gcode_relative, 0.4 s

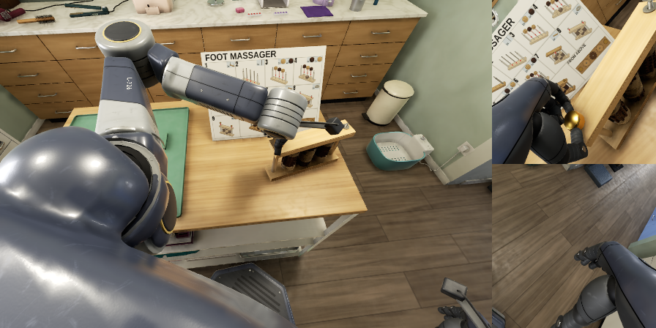R 276 -329 888, -17 12 -98, 80 -56 -21, 96, tips 15 -12 123, 21 106 124, 4 106 125, -13 107 122, -28 104 102. L 442 163 1017, 0 0 -100, -91 -42 0, 12, tips 17 -27 106, 18 -65 107, 7 -43 70, -10 -40 62, -21 -39 56. Base. Head 33 56. Camera 92 39 1445, 47 31 -83, 55 -83 0

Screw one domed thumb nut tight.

T1 G91 G1 X0.0 Y0.4 Z0.1
T2 G91 G1 X1.2 Y0.4 Z-1.0 A-0.5 B0.1 C-39.7 S0.0
T2 M100 (index) -0.2 -0.9 0.2
T2 M100 (middle) -0.2 0.0 -2.8
T2 M100 (ring) 0.2 -0.8 -4.2
T2 M100 (little) -1.0 -0.9 -2.7
